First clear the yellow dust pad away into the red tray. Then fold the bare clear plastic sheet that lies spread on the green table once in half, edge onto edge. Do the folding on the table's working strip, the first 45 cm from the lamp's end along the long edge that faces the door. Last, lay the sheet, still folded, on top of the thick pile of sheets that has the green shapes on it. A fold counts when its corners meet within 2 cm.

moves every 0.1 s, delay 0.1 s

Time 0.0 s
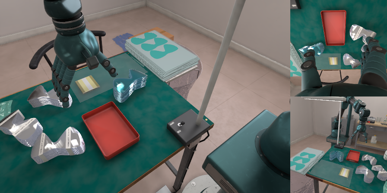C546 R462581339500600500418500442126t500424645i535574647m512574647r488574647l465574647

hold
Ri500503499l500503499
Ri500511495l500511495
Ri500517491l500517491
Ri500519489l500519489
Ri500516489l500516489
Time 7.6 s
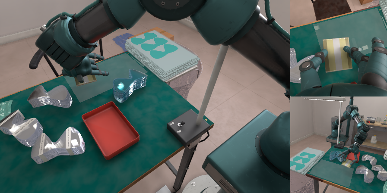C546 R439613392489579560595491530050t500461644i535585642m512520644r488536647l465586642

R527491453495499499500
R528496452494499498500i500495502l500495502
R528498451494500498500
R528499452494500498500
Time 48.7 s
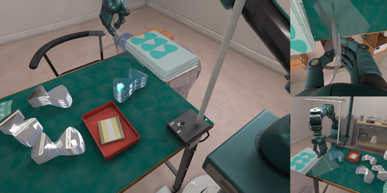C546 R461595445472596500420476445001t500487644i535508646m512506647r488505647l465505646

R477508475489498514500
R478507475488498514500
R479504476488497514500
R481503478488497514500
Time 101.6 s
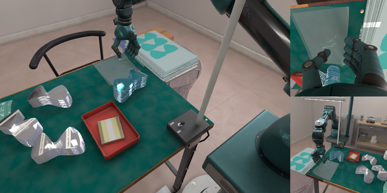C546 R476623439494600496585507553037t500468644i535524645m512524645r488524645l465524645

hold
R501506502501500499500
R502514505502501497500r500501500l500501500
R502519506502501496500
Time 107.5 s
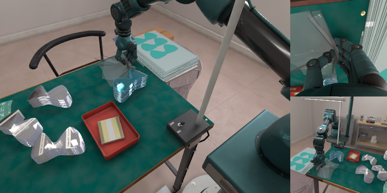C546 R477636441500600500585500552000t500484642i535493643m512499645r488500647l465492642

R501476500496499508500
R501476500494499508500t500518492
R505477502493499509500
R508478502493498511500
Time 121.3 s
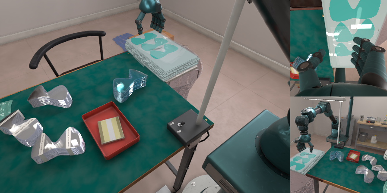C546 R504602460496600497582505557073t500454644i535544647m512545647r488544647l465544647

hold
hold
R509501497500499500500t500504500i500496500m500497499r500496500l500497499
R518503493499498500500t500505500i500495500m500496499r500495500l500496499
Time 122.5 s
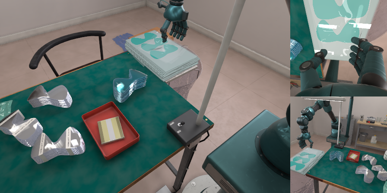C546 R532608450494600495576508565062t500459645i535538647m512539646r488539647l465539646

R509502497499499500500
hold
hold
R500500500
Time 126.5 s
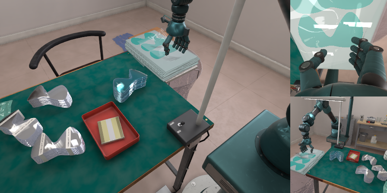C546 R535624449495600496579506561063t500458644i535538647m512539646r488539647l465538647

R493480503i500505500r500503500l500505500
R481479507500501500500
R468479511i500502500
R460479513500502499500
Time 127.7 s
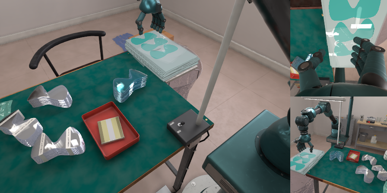C546 R504602460496600497582505557072t500454644i535544647m512544646r488544647l465544647

hold
R500505504502500498500t500498500i500502500m500502500r500501500l500501500
R500511508504500495500t500494500i500505500m500505500r500505500l500505500
R499515511506500493500t500491500i500508500m500508500r500508500l500508500
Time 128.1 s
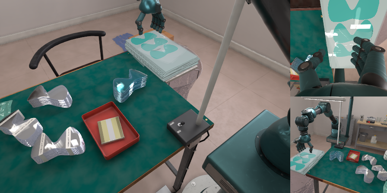C546 R504604461498600499582502557073t500454644i535545647m512545646r488544647l465545647

R499514512506500493500t500489500i500510500m500510500r500511500l500511500
R499515512506500492500t500488500i500511500m500511500r500511500l500511500
R499516511507500492500t500490500i500509500m500509500r500509500l500508500
R499516511507500492500
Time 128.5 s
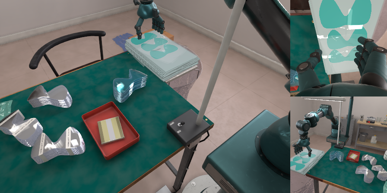C546 R504610466508599507581489557095t500443645i535557647m512556647r488557647l465557647

R500514511507500492500
R500514510506500493500
R499511508505500495500
R500506505503500497500
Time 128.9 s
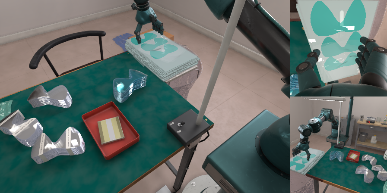C546 R505616471518597515580477555103t500439645i535560647m512560647r488560647l465559647

hold
hold
hold
hold
R501500499
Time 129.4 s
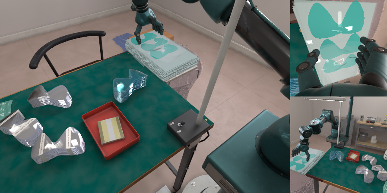C546 R505617471519597517579474555104t500438645i535560647m512560647r488560647l465559647

R507494494499499500500
R515488487497497501500
R525485479496494502500
R533488472496491502500
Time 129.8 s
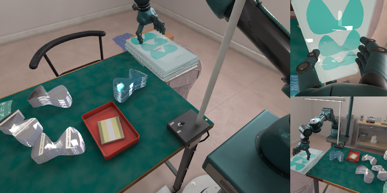C546 R508614469519597516578476557104t500438645i535560647m512560647r488560647l465559647

R538492467497489502500
R539497465498489502500
R541500466498489502500
R540502466498488501500
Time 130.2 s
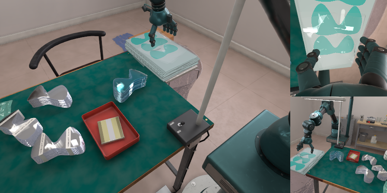C546 R522611456514598514570480569104t500438645i535560647m512560647r488560647l465559647

R536506469498490500500
R529509473498493499500
R522511480498495499500
R516509485498496499500
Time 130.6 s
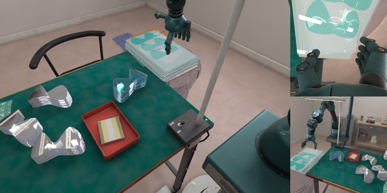C546 R537614443511598514559482579104t500438645i535560647m512560647r488560647l465559647

R508506492
hold
R500500500500500499500
hold
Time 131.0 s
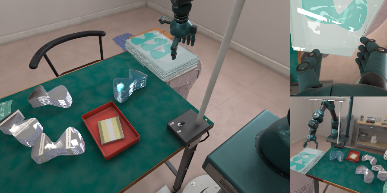C546 R541616438512598513556483581104t500438645i535560647m512560647r488560647l465559647

hold
R498502501500497500500t500503500m500498500r500499500
R497504501501494500500t500504500i500497500m500496500r500496500l500497500
R496506501502493499500m500496500
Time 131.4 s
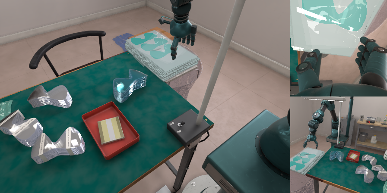C546 R541616439512598513555482582103t500439645i535560647m512560647r488560647l465559647

R495506501502493499500i500497500r500497500l500497500
R495507501502494500500i500501500r500501500l500501500
R497509501502495500500t500509501i500498500m500496500r500498500l500498500
R499509500t500501500m500499500r500499500l500499500
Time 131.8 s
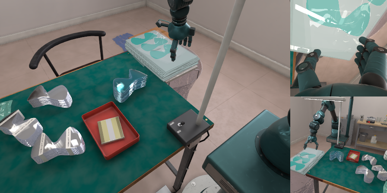C546 R539619439511598517546480586097t500441645i535558647m512556647r488557647l465557647

R499508500500499500500t500504501i500498500m500497501r500498500
R500507500499500501500t500498499i500500499m500501500
R501507501498500501500t500499500i500501500m500499500r500500499l500501500
R501507501497500501500t500502500i500499500m500498500r500499500l500499500
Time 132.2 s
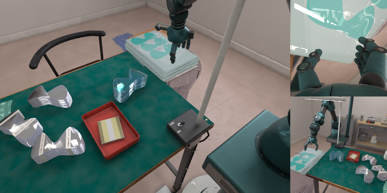C546 R539622439511598518544480587092t500445645i535556647m512554647r488556647l465556647

R501507500497500501500t500505500i500497500m500496500r500498500l500498500
R501506500498500501500t500504500i500498500m500497500
Rt500502500
Rt500501500i500499500
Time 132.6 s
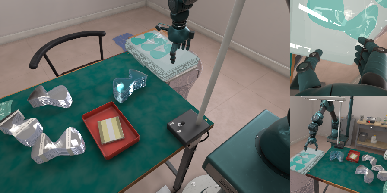C546 R539623439508599513544485588089t500446644i535554647m512551647r488554647l465555647

hold
hold
hold
Rt500500501
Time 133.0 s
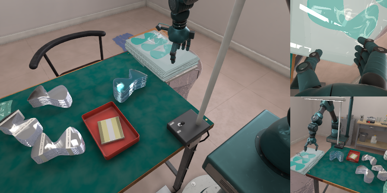C546 R539623439508599512544486588089t500446644i535554647m512551647r488554647l465554647

hold
hold
hold
hold
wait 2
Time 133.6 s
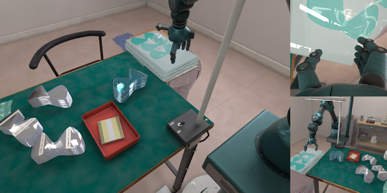C546 R539623439508599512544486588089t500445645i535554647m512551647r488554647l465554647

hold
R500504500501500499500
R500505500500500500500t500497500i500503500m500503500r500503500l500502500
R501506500499500500500t500491500i500508500m500510500r500508500l500507500
R501506500498501500500t500488500i500511500m500513500r500511500l500510500
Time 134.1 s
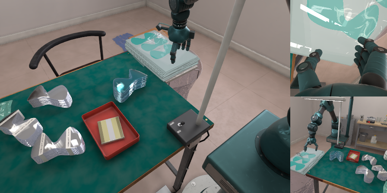C546 R539624440507599511544487589091t500445645i535555647m512552647r488555647l465555647

R500506500497500501500t500488500m500511500
R500507499497500501500t500486499
R500507498497500501500t500485498
R500508498497500501500t500484497
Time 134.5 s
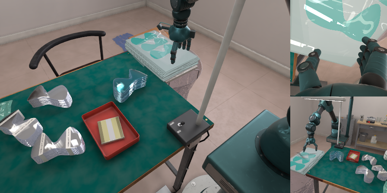C546 R539624440504600505545493589106t500441646i535565647m512565647r488564647l465564647

R500508498497500501500t500485496
R500507499498500501500t500486496
R499506498499500500500t500488496r500501500
hold
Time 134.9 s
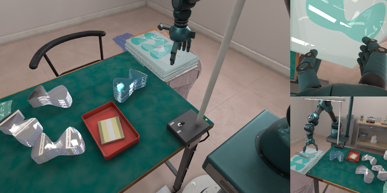C546 R539625440502600501545499589117t500430644i535565647m512565647r488565647l465565647

Rt500495498
Rt500498499l500500499
Rt500499500
Rt500501501
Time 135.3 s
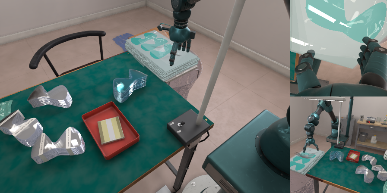C546 R539626440502600501545498589122t500426642i535566646m512565647r488566647l465565647

Rt500502501i500499500m500500499r500499500
Rt500504502
Rt500505502i500498501l500500501
Rt500506502
Rt500507502m500500501
Rt500508502i500497501
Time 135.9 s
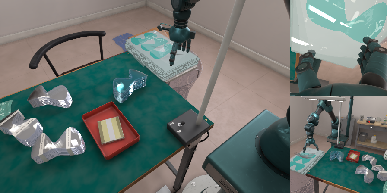C546 R539626440502600501545498589121t500427643i535567646m512565646r488565647l465565647

Rt500508503
Rt500509503i500496501
Rt500510503
Ri500495501m500499500
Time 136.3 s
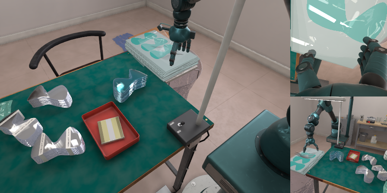C546 R539626440502600501545498589119t500428643i535567646m512566647r488565647l465566647

Rt500511503
Ri500495501
Rt500511503
Rt500511502
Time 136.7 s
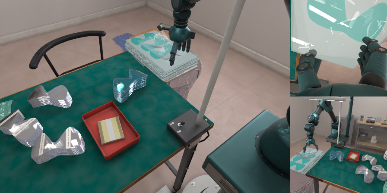C546 R539626440502600500545499589117t500430644i535566646m512565647r488565647l465566647

Rt500511502
Rt500511502
hold
hold
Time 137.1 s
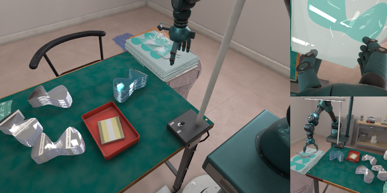C546 R539625440502600500545499589114t500433644i535565646m512565647r488565647l465565647

Rt500509502i500495501
hold
hold
R501499500t500508502
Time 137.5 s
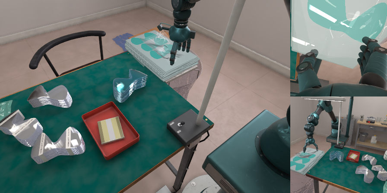C546 R539625440502600500545499589113t500434644i535565646m512565647r488565647l465565647

R502493499i500496502
R503487497i500499501
R505483496t500496500i500503500
R504481496502500499500t500493499i500503499
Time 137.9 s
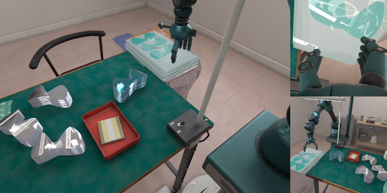C546 R540622439502600501545498589107t500440646i535562648m512565647r488565647l465565647

R501481497504500498500i500503499
R497483497505500497500
R496486498505500497500
R497492499504500498500t500498499
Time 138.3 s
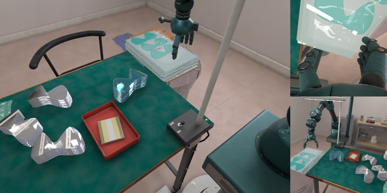C546 R540614438505600506545492589113t500434645i535565647m512565647r488565647l465565647

hold
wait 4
R499500500
hold
hold
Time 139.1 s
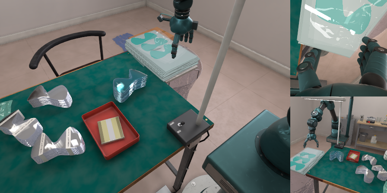C546 R539613438506599509545489589114t500433644i535565647m512565647r488565647l465565647

hold
R499505501501503500500t500504500i500497500m500497500r500496500l500498500
R498509501502506499500t500505500i500496500m500495500r500495500l500496500
R498511501502508499500i500496500m500495500r500495500
R498511501503509499500t500503500i500496500l500496500
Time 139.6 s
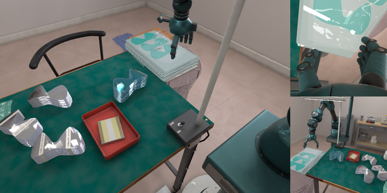C546 R539615438507599510549488586109t500435645i535563647m512562647r488562647l465563647

R499512501503507499500t500500501i500501500m500499500r500499500l500501500
R498513500502505499500t500505501i500498500m500497500r500497500l500498500
R499512500t500499500i500499500m500499500r500499500l500499500
R500511500500501500500t500500499i500500499r500499500l500501500
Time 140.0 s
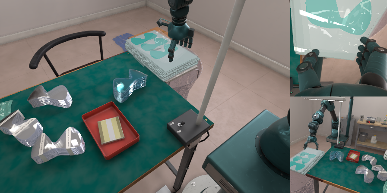C546 R538620438510599512557484580104t500437645i535561647m512559647r488559646l465561647

R500510500t500506500i500498500m500497500r500497500l500498500
R500508500499500501500t500512501i500496501m500495501r500495501l500496501
R501507501497500502500m500495501r500495501
R501508502497500502500t500508501l500497500
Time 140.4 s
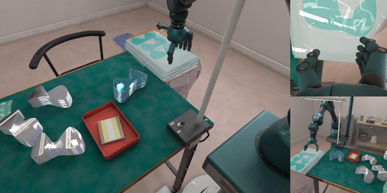C546 R538623438509599511558486580099t500439645i535558647m512556647r488556647l465559647

R502508502498500502500t500506501i500499500m500499500r500499500
R502507502498500501500t500504500l500500499
R502507502498501501500
R501507501498501501500t500504500
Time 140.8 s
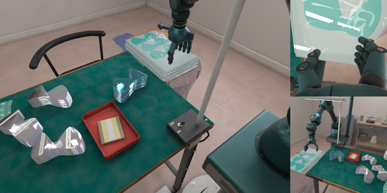C546 R538624439504600505558493581095t500440645i535556647m512553647r488553647l465556647

hold
Rt500503501
hold
hold
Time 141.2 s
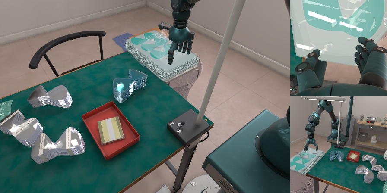C546 R539625439502600502559497581095t500440644i535556647m512554647r488553647l465557647

hold
Ri500500499
hold
R501504501t500501501i500501500m500501500r500501500l500501500
R502504502t500498501i500505500m500505500r500505500l500504500
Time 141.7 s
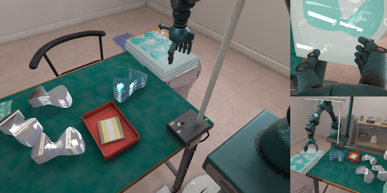C546 R539625439502600502559497581096t500440644i535555647m512553647r488553647l465557647

R502504503t500496500i500507500m500509499r500509499l500506500
Rt500496500i500506499m500509499r500509499l500506499
R501504501i500504500l500504500
Rt500497500r500503500l500502500
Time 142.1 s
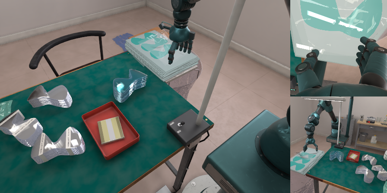C546 R539625440502600502559497581106t500436644i535561647m512561647r488560647l465562647

Rr500502500
R500504500
Rt500498501
hold
Rr500501500
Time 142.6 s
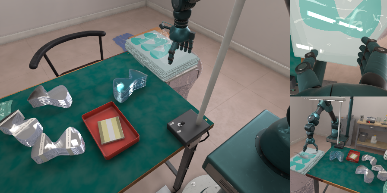C546 R539625440502600502559497581111t500434644i535563647m512563646r488563647l465564647

hold
Rr500501500
R499506500500500499500t500499500r500501500
hold
R500506500500500499500
Rt500500501
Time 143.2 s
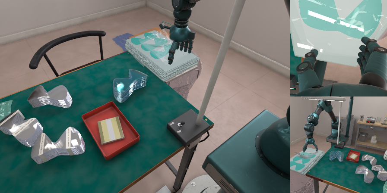C546 R539625440502600500559499581112t500433644i535563647m512563646r488564647l465564647

R499505499t500500501
Rt500501500
Rt500499500i500502500m500502500r500503500l500501500
R500506500t500494499i500506499m500506500r500507499l500505500
